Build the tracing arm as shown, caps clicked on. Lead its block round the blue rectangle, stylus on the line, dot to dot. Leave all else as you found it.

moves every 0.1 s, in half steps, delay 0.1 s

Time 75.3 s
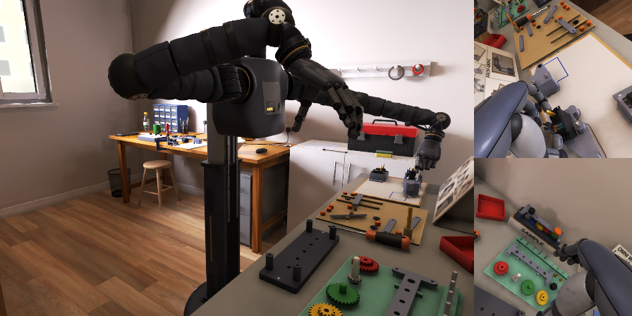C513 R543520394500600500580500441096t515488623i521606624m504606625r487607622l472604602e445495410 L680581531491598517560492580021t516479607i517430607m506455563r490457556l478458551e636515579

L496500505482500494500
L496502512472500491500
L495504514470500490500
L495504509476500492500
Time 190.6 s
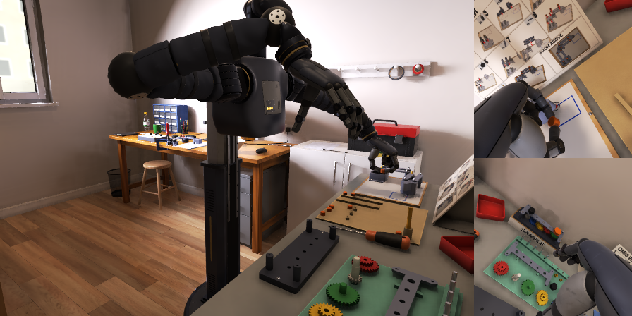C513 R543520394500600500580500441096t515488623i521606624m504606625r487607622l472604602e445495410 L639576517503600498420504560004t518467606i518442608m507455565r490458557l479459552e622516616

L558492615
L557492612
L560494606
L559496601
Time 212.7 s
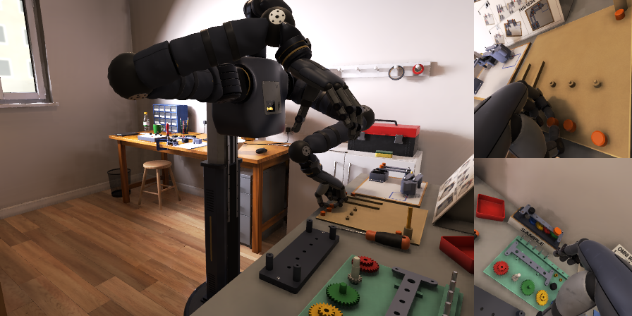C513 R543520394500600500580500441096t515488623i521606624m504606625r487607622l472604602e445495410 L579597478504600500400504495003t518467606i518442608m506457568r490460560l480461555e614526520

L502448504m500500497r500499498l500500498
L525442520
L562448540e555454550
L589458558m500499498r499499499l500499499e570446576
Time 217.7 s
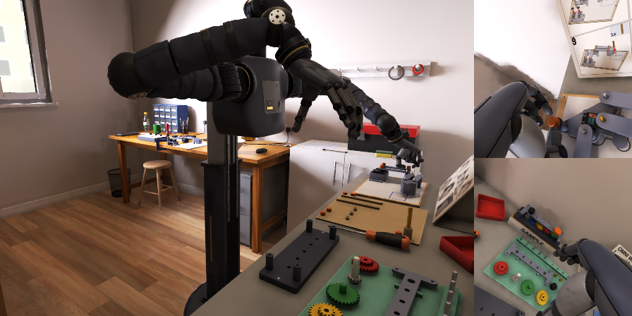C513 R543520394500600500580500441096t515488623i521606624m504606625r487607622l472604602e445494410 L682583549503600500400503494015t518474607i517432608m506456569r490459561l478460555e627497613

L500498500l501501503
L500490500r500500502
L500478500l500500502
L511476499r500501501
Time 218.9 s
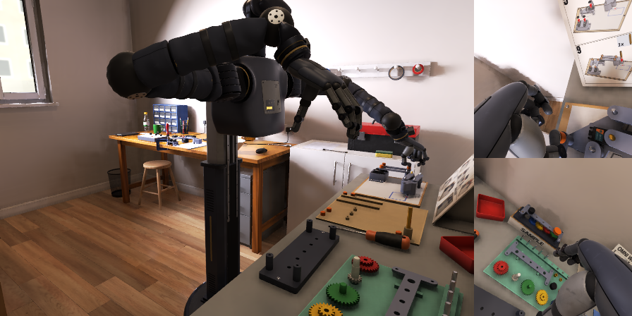C513 R542520394500600500580500441096t515488623i521606624m504606625r487607622l472604602e445494410 L686581548504600500400504495013t516472604i517432608m506457574r490460566l479461560e628497611

Lt501503503
hold
Lt502504504
hold
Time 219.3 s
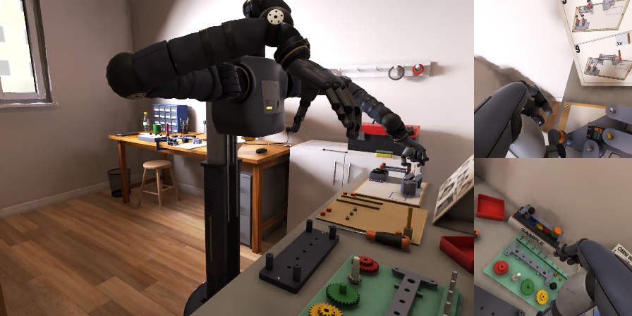C513 R542520394500600500580500441096t515488623i521606624m504606625r487607622l472604602e445494410 L686581548503600500400503495013t516472604i517432608m506457574r490460566l479461560e628497611

L499508504t502505505
L499492504
L486478495500506500500t502505505
L464470478500516497500
L436472461500528497500t500499499
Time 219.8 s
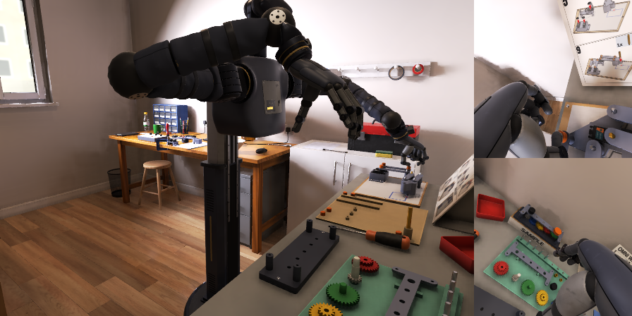C513 R543520394500600500580500441096t515488623i521606624m504606625r487607622l472604602e445494410 L684578547503600500400503498017t518477609i517432608m506457574r490460566l479461560e626496614

Re500502500 L412480447500538500500t499497498e493492512
L402488437500544500500t499497497e498492503
L401494432500544500500e504496495
L402498430500544503500e511500483
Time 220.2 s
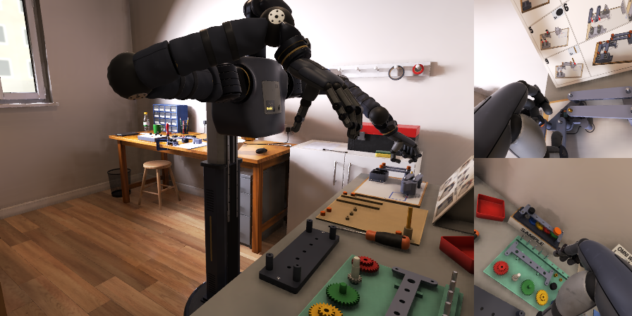C513 R542520394500600500580500441096t515488623i521606624m504606625r487607622l472604602e445495410 L668574536504600499403504523015t518475607i517432608m506457574r490460566l479461560e625495615

L401500432500546503500e515496474
L398502432500546500500
L396500432500546500500
L397504431499544502500e524504445
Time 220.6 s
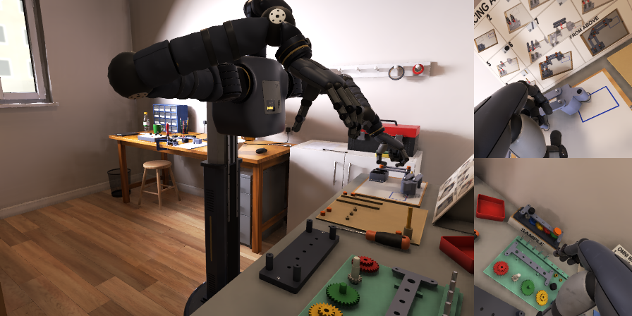C513 R543520394500600500580500441096t515488623i521606624m504606625r487607622l472604602e445494410 L646574521504600498416504555015t517474606i517432608m506457574r490460566l479461560e629495610

L399508428499544502500e528504431
L401514429499546502500e527504422
L400516433499546502500e523508417
L400516436500544500500e521512410
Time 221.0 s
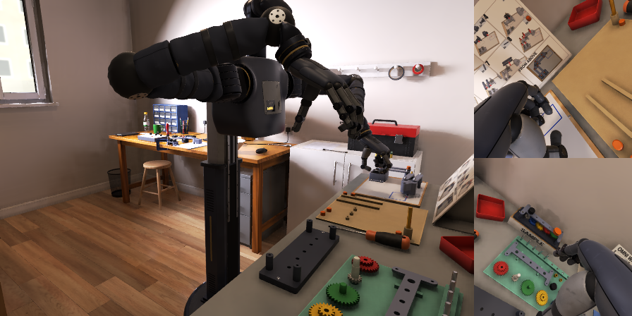C513 R543520394500600500580500441096t515488623i521606624m504606625r487607622l472604602e445494410 L621576503502600497444504583015t517474606i517432608m506457574r490460566l479461560e636496590

L403514433500544500500e515514405
L406518432499544502500e509514403
L406524435499544502500e501516400
L406526435499544502500e494518397
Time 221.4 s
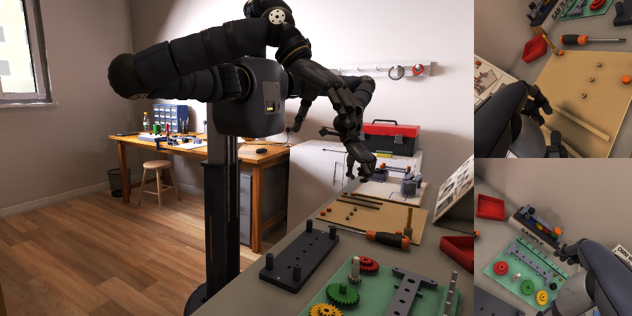C513 R543520394500600500580500441096t515488623i521606624m504606625r487607622l472604602e445495410 L602579490501600497471503596015t517474606i517432608m506457574r490460566l479461560e638498574

L406524432499544502500e486514393
L414526439500538500500
L431534452500530500500
L456540471499520502500
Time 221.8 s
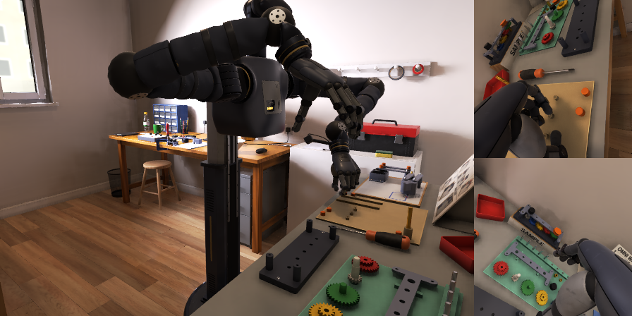C513 R543520394500600500580500441096t515488623i521606624m504606625r487607622l472604602e445494410 L582585475500600497503503600015t517474606i517432608m506457574r490460566l479461560e636502550

L484540488
L498530499
L500514503
L502504501
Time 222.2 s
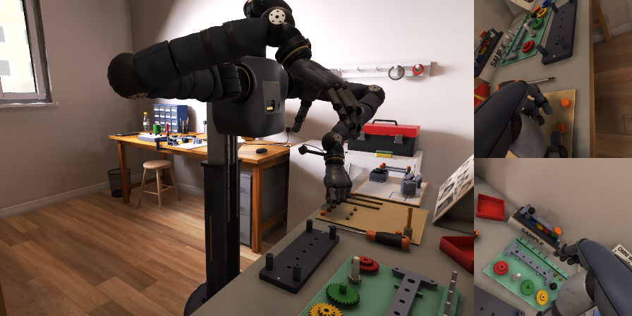C513 R543520394500600500580500441096t515488623i521606624m504606625r487607622l472604602e445494410 L576594471499600497511503599015t517474606i517432608m506457574r490460566l479461560e633509544

hold
hold
L499510504500502500500
L500520507
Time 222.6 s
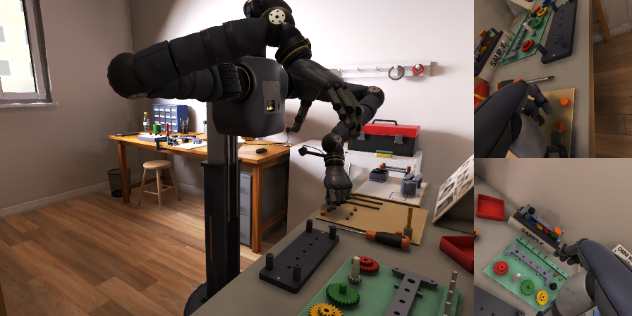C513 R542520394500600500580500441096t515488623i521606624m504606625r487607622l472604602e445494410 L576594471499600497511504599015t517474606i517432608m506457574r490460566l479461560e633509545

L501520506
L500514503e498508499
L502508501e498502496
hold
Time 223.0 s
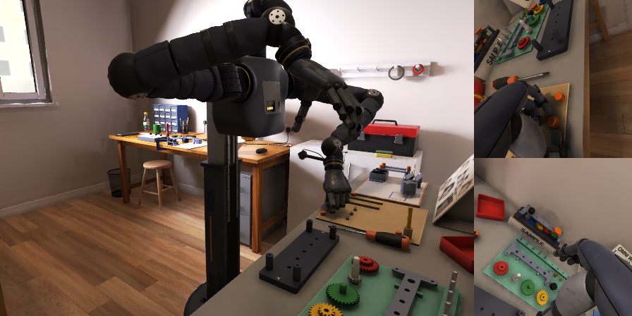C513 R543520394500600500580500441096t515488623i521606624m504606625r487607622l472604602e445495410 L576598472499600497512503599015t517474606i517432608m506457574r490460566l479461560e633512545

hold
hold
Lt500496500i501505500
hold
Li500505500
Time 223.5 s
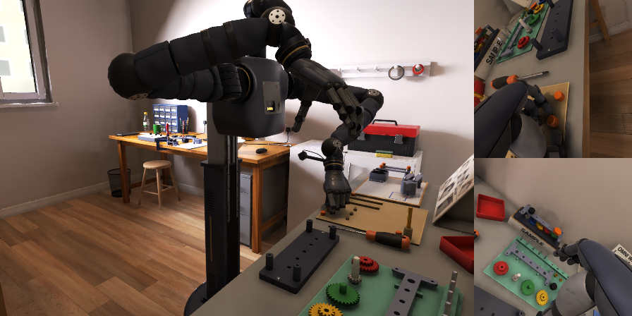C513 R543520394500600500580500441096t515488623i521606624m504606625r487607622l472604602e445495410 L576598472499600497512504599012t517473606i518434608m506457574r490460566l479461560e633512545

Lt500498500i500505500
Lt500498500i500505500
Lt500498500i501506500
Lt500497500i501506500
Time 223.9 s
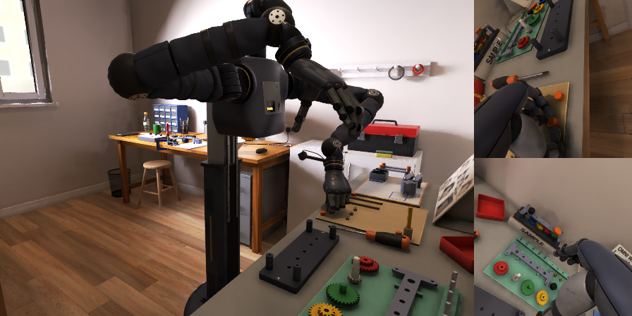C513 R543520394500600500580500441096t515488623i521606624m504606625r487607622l472604602e445495410 L576598472499600497512504599006t517469606i518440608m506457574r490460566l479461560e633512545

Lt500499500i500501499
Lt500498499i500502498m500500499r500500499l500500499
Lt501496498i501504497m500500497r500500497l501500497
hold
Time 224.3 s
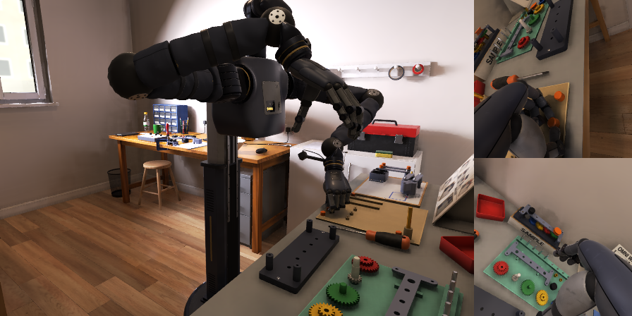C513 R543520394500600500580500441096t515488623i521606624m504606625r487607622l472604602e445495410 L576598472499600497512504599004t517468607i518442608m506457574r490460565l478461559e633512545

Lt500496498i501506498m500500497r500500497
Lm500500497r500500497l501500497
Lm500500497
Lm500500497r500500497
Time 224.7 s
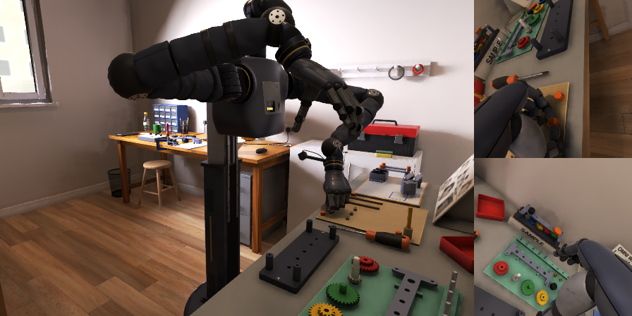C513 R543520394500600500580500441096t515488623i521606624m504606625r487607622l472604602e445495410 L576598472499600497512503599003t518467606i518442608m506456570r490460562l479461556e633512545

Lm500500497r500500497l500500498
L500500500
L500494500m500500497r500499497l500499498
L500482503
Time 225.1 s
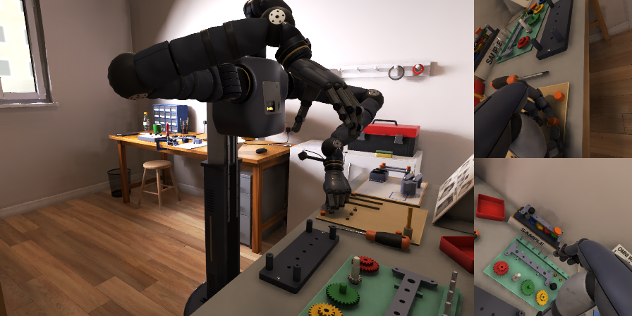C513 R543520394500600500580500441096t515488623i521606624m504606625r487607622l472604602e445495410 L576598472499600497512504599003t518467606i518442609m506456566r491460558l479461553e633512545

L510470507500498500500
L526460515500494500500i501506497m500499498r499499499l500499499
L553454533500488500500
L584458555500480500500e523452588
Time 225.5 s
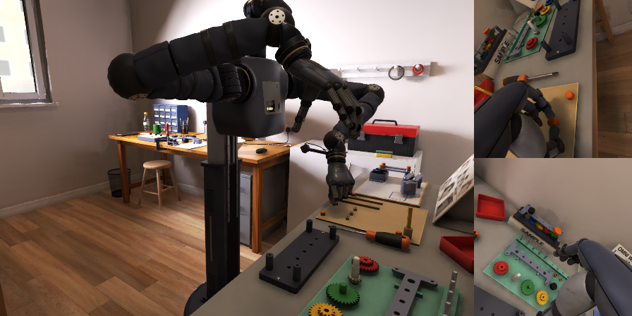C513 R542520393500600500580500441096t515488623i521606624m504606625r487607622l472604602e445495410 L582589476500600496507504600003t518467606i518442609m506456563r490459557l479459552e636505552

L602464568500476500500m500499499r500498499l500499499e520448609
L603464569500474500500
L602468568500474500500
L602474568502474501500e489482625
